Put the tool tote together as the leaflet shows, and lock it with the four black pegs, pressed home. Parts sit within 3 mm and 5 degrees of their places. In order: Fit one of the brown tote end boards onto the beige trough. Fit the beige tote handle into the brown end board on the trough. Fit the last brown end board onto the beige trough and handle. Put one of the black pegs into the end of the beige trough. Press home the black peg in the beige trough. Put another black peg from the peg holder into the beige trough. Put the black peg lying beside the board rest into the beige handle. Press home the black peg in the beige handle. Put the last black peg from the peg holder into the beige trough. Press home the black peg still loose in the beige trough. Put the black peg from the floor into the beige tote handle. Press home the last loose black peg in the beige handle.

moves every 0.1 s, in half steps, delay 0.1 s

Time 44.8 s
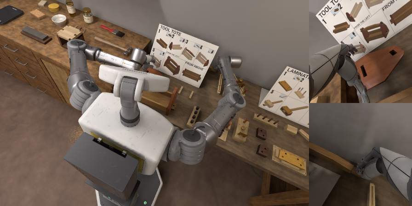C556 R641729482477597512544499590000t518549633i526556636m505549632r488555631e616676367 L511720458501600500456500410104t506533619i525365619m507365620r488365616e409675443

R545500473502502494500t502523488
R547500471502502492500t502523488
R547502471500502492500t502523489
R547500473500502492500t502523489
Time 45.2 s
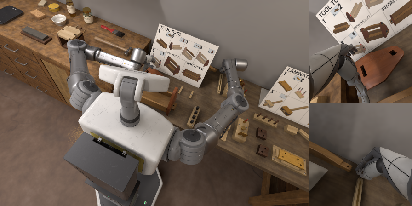C556 R652730477481597513544497590000t519550632i526556636m505549632r488555631e619676364 L511720458501600500456500410104t506533619i525365619m507365620r488365616e409675443

R545500473500502492500t502523488
R545500473500502494500t502523488
R547500471502502496500t502523488
R547500471502502496500t502523488
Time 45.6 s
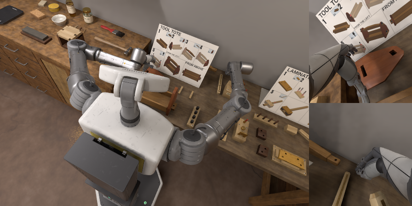C556 R663730472486598513545494589000t519550633i526556636m505549632r488555631e621676362 L511720458501600500456500410104t506533619i525365619m507365620r488365616e409675443

R547502471500502496500t502523488
R545502471500502494500t502523488
R543500471502502494500t502523489 L498498500
R543498467502504496500t502523489
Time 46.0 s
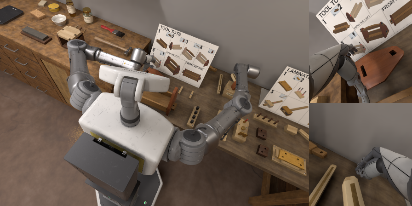C556 R674731466490598514546492588000t519550633i526556636m505549632r488555631e622676361 L511720458501600500456500410104t506533619i525365619m507365620r488365616e409675443

R543500465500506498500t502523488
R541500463500506498500t502523488
R535500465502504498500t502523488
R531500467502504498500t502523488
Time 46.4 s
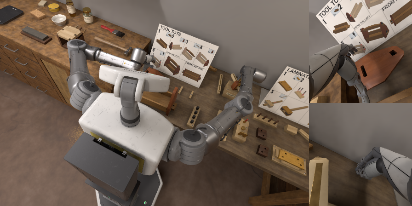C556 R684732460492598515549491587000t519550633i526556636m505549632r488555631e623675360 L511720458501600500456500410104t506533619i525365619m507365620r488365616e409675443

R523500472500504498500t502523488
R508498482t502523488
Rt502523488
Rt502523488
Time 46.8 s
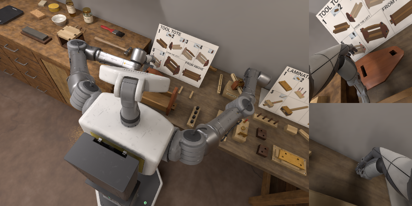C556 R690733455493598516551490585000t519550633i526557636m505549632r488555631e624675359 L511720458501600500456500410104t506533619i525365619m507365620r488365616e409675443

R494496496t502523488
Rt502523488
Rt502523488
R492494494t502522489i495482492
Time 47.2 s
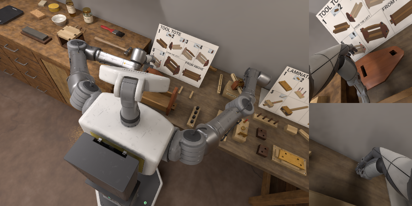C556 R690733455493598516551490585000t519550633i526557636m505549632r488555631e623675360 L511720458501600500456500410104t506533619i525365619m507365620r488365616e409675443

R488484496t501514493i497488495m501502500r500503500
R480472498t499498499i497500498m501508501r500507500
R466458505t497486502i497509500m501514503r500508499
R454450511502500502500t497485502i499508500r500508500
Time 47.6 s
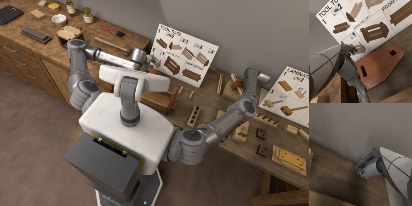C556 R689730455493599516551490585000t519550632i527557636m506552632r488558631e626675355 L511720458501600500456500410104t506533619i525365619m507365620r488365616e409675443

R436460523500498506500m500510502
R421474532500496508500i499503500
R413484538500494508500m500502500
R413492538500494510500e486500522
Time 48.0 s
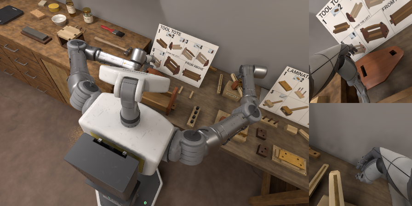C556 R676722461490598516550491586013t516536634i526565636m506565635r488566631e629675351 L511720458501600500456500410104t506533619i525365619m507365620r488365616e409675443

R413494538500494512500e483498528 Le504490500
R413494536500494510500
R415496534500494510500
R419496532500494510500
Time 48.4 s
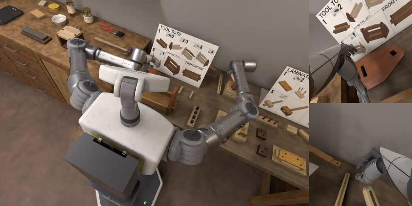C556 R657721469483597515547495588014t516535634i525565635m506566635r488566631e627675355 L511720458501600500456500410104t506533619i525365619m507365620r488365616e409674443

R433498527500496508500
R454498517500498504500
R476496508500498502500
R492496500
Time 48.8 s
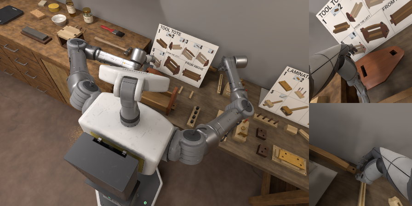C556 R642721476477596514545498589014t516535634i525565635m506566635r488566631e624676359 L511720458501600500456500410104t506533619i525365619m507365620r488365616e409674443

hold
hold
R492508508496500502500
R486518520492500504500
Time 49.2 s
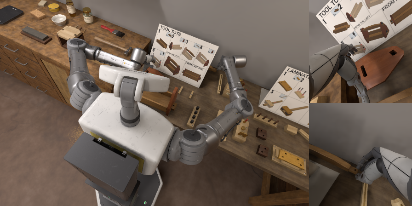C556 R641721476476596513544499590014t516535634i525565635m506566635r488566631e623676359 L511720458501600500456500410104t506533619i525365619m507365620r488365616e409674443

R482526524492498504500
R484528518492498502500
R490522508
R496512500498500500500
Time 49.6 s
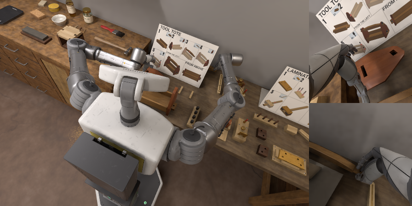C556 R638726481473596507543505590014t516535634i525565635m506566635r488566631e615676369 L511720458501600500456500410104t506533619i525365619m507365620r488365616e409674443

R498508496
R496506498
hold
hold
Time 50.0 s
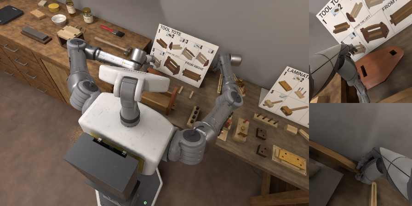C556 R638729481473596506543506590014t516535634i525565635m506565635r488566631e613676371 L511720458501600500456500410104t506533619i525365619m507365620r488365616e409674443

Rm500501501
hold
hold
R498504494m500502501r501501500
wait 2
R500504492m500503502
R504504490498500500500r500501501
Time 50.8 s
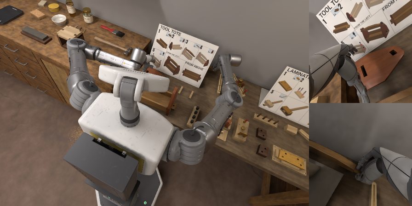C556 R638729481474596507543506590014t516535634i525565635m506565635r489566631e613676371 L511720458501600500456500410104t506533619i525365619m507365620r488365616e409674443

R510504488
R516506486498502498500m500503502r499500500
R520506484498502496500
R522504482500500496500
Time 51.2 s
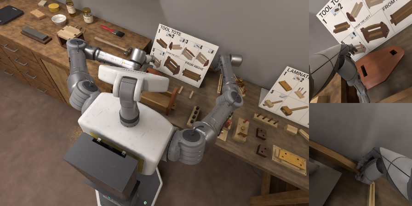C556 R639729481474596506543506590014t516535634i525565635m507565635r489567632e614676370 L511720458501600500456500410104t506533619i525365619m507365620r488365616e409674443

R522504480500500496500m500504502
R516506484
hold
hold
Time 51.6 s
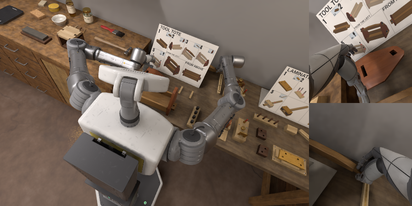C556 R644729478477597506544504590014t516535634i525565635m507565635r488567631e616676368 L511720458501600500456500410104t506533619i525365619m507365620r488365616e409674443

hold
R508504490m499504502
R516504486m499505502
R526506483500502498500
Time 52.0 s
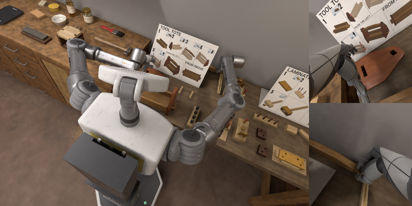C556 R644729478477597506544504590014t516535634i525565635m507565635r488567631e616676368 L511720458501600500456500410104t506533619i525365619m507365620r488365616e409674443

R534506479
R541504473500502496500
R545504471e506492492
R545504471502502496500 L500498498500500502500
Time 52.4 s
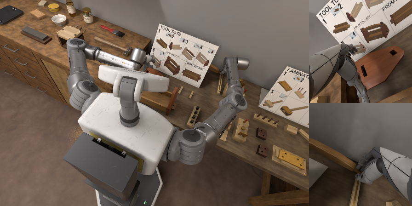C556 R652729474480598507544503590014t516535634i525565635m506567635r488567631e617676366 L511720458501600500456500410104t506533619i525365619m507365620r488365616e409674443

R545504471504502494500 L500498498
R545504471504502494500
R543504471504502494500m500502501
R545506471504502494500
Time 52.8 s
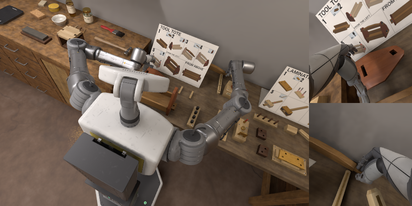C556 R661729470483598510545499589015t516535634i525565635m506567636r488567631e621676362 L511720458500600500456500410104t506533619i525365619m507365620r488365616e410674443

R545506471504504494500m500501501
R545504471504504494500
R545504471
R543504471502502496500m499501501
